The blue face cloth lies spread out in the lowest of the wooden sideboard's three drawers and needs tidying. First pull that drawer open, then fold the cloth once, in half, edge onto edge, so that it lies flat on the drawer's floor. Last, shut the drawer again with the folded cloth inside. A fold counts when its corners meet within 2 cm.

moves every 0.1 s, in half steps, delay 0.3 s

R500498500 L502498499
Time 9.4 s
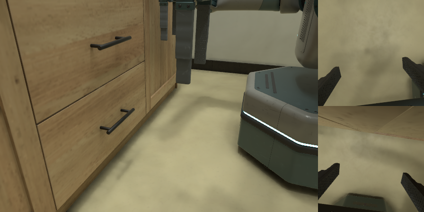C524 R509538497500600500534500594128e554505560 L516533367500600500534500594128e569484303

hold
Re500500500 Le498500501
R503500501e501498502 L501498502e497498499
Re502494504 Le496498497
Re504492503 L501500502e495502498
Re504490503 Le494506496
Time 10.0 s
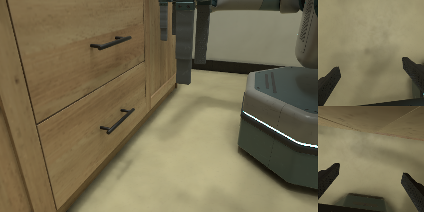C524 R509538497500600500534500594128e554505560 L516533367500600500534500594128e569484303

Re504488505 L502500499e494508496
Re504486505 Le492512497
Re506486504 Le491520500
Re506484504 Le492526502
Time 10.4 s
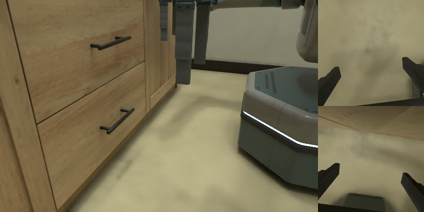C524 R509538497500600500534500594128e555504560 L516534367500600500534500594128e568485303

Re506482504 Le493526504
Re506482504 Le495520504
Re505484502 Le498512505
Re505484502 Le502506504
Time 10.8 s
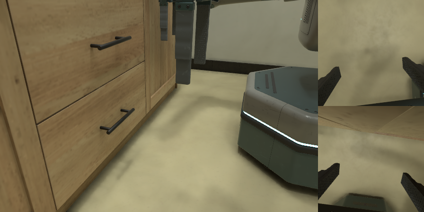C524 R509538497500600500534500594128e556501561 L516533367500600500534500594128e567488303

Re505486502 Le504502505
Re507484501 Le504498505
R501496502e505484502 Le504494505
Re504488500 L503496501e504494503
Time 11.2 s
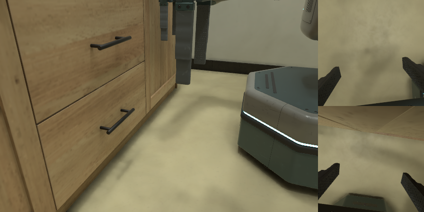C524 R509538497500600500534500594128e557497562 L516534367500600500534500594128e566491304

hold
hold
hold
hold
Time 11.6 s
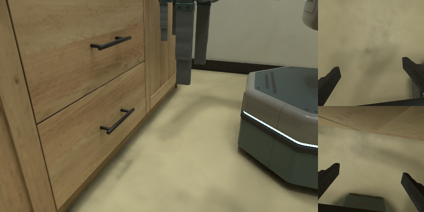C524 R509538497500600500534500594128e558494562 L516534367500600500534500594128e567491304

hold
L501498502501498502500e502492499
L500500504501496502497
L497504508504494503500e505484496
L493510512506490504497
L489514519509488505500e505490497
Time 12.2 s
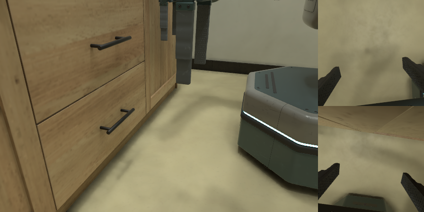C524 R509538497500600500534500594128e558494562 L516534367500600500534500594128e567491304

L487516524511484504495
L484520526512480505500
L481524529514478506494e504526503
L478528533515474508500
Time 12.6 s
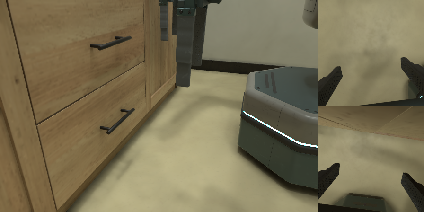C524 R509538497500600500534500594128e558494562 L514536369498600503528497596122e568489304

L477530536515472508494
L476532538518470509500
L474534542519470511493
L473536544520468510500
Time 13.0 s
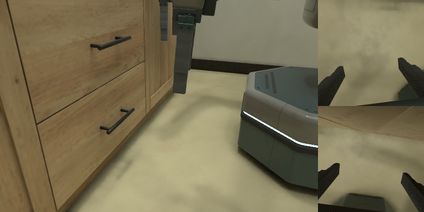C524 R509538498500600500534500594128e558494562 L511540374494599511515490598111e569492304

L471538545520466510493
L469540546521464512500
L467540547521464512492
L467540547521464512500e521590534
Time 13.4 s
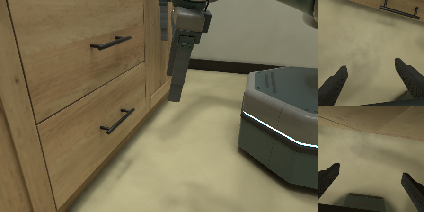C524 R509538497500600500534500594128e558494562 L506547381485597520497479598098e570502306

L467542547521462512493
L469542546524462513500
L469542546524462513493
L469540546521462512500
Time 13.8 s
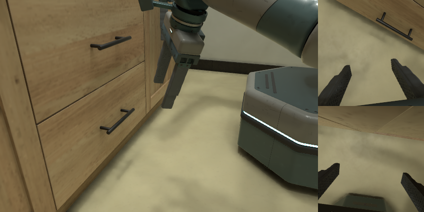C524 R509538497500600500534500594128e558494562 L500555390474592528477466591083e573516311

L469540546521462512493
L470538544521464512500
L470536539521464512494
L471534536519466511500
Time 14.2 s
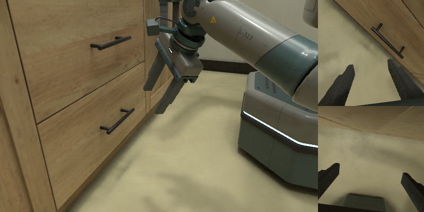C524 R509538497500600500534500594128e558494562 L494563398460586533459451577069e578533319

L473536536519466511494
L473534536518468509500
L475532535518470509495
L475526530516474510500
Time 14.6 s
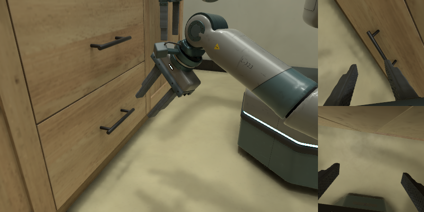C524 R509538497500600500534500594128e558494562 L488570406447578533447439559056e584548331

L477524527513476509497
L480522523512478507500
L484520521512480505500
L486518516509482505497
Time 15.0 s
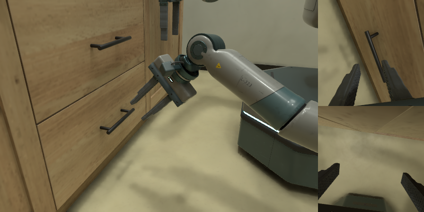C524 R509538497500600500534500594128e558494562 L483577413436570530441429538042e591563348

L488514512507486505500
L493508508504490505500
L496504506504494503500
hold
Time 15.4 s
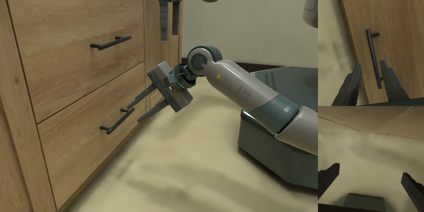C524 R509538497500600500534500594128e558494562 L480581416431567527439425527039e594568356

hold
L500498500
hold
hold
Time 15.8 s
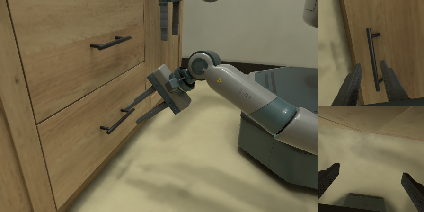C524 R509538497500600500534500594128e558494562 L479583417428565526439424522039e596570361

hold
hold
L503496501
hold
hold
L500496500
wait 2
L496500502
L493504504500500500503
L486510507
L478514511500500500493
L473518513
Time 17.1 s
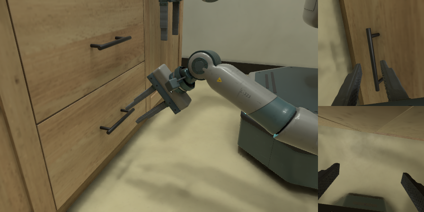C524 R509538497500600500534500594128e558494562 L479582417428565526439424522039e596570361

L469520515
L469522518e477504518
L469522518
L472522516
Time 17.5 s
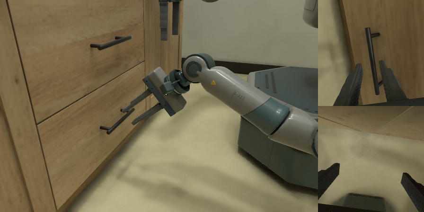C524 R509538497500600500534500594128e558494562 L475585419428565526439424522035e593570363

L475518512500500500503
L480512510
L487508506500500500495
hold
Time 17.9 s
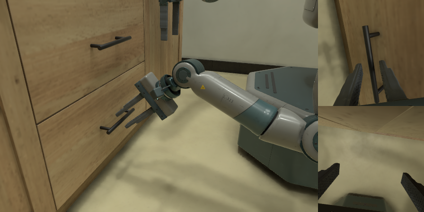C524 R509538497500600500534500594128e558494562 L469590422428565526439424522035e589571367

L498500501
hold
L500498500501500502467
hold
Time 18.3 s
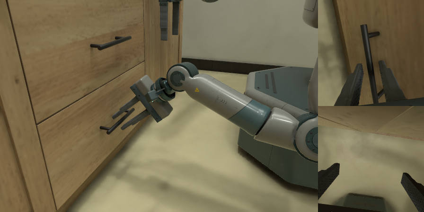C524 R509538497500600500534500594128e558494562 L466592423428565526439424522033e587571369

L500496500
hold
hold
hold
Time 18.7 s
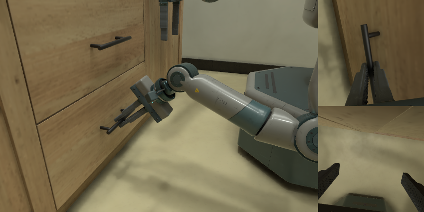C524 R509538497500600500534500594128e558494562 L466592423428565526439424522012e588571369

L502496499
L505496497
L512496497
L520496495
L531496490
L539496485
L546496484e536498478
L549496483
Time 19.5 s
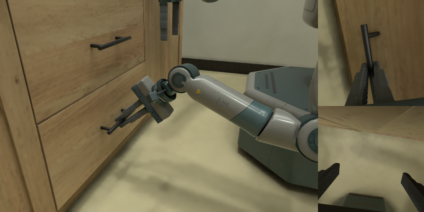C524 R509538498500600500534500594128e558494562 L467592423428564526440423522012e588571368

L553496481
L557496479
L560496477
L562496476
